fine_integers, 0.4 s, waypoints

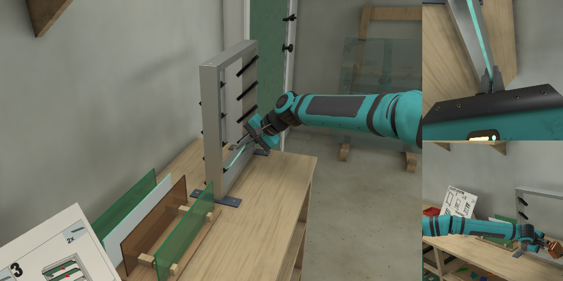R 589 -510 102, 70 -14 -70, 69 -14 71, 5. Camera 440 485 638, 22 -87 -45, -97 -22 -4
58913,-51040,10217,18959,15590,6509,480

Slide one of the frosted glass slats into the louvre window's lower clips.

60044,-51225,9140,19001,15642,6493,0
